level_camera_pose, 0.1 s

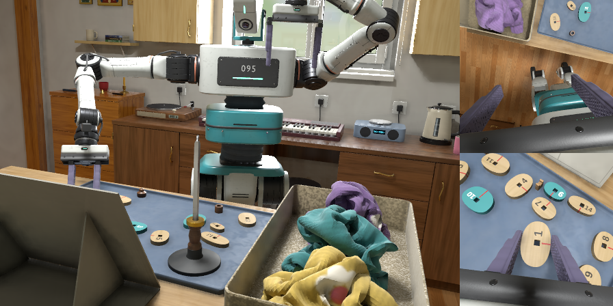R -395 460 1146, 10 82 -56, -99 1 -16, 53. L 188 59 1330, 0 100 0, -100 0 -2, 128. Base. Camera 514, 1 25 97, 100 -4 0
R401615536510582444401501484053 L547515583500600500400500498128 B500500500

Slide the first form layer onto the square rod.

R405606534507582443401500487044
